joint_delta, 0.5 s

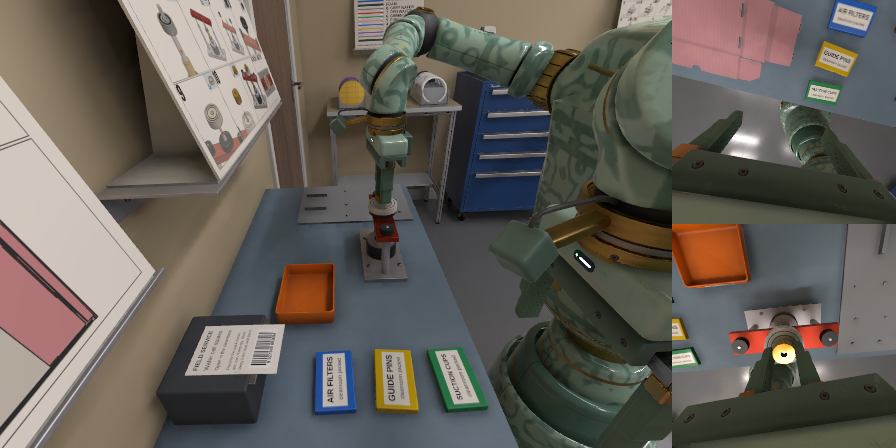R joints 122 33 -108 112 -103 93 -141, 447 -125 153, 1 0 -100, 12 -99 0, 28. L joints 102 69 -74 136 -122 127 -156, 347 272 188, 0 0 -100, 0 -100 0, 110. Torso joints 279. Base. Camera 531 438 434, 2 -85 -53, -100 1 -4

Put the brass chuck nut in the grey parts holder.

R508502504498507507482491
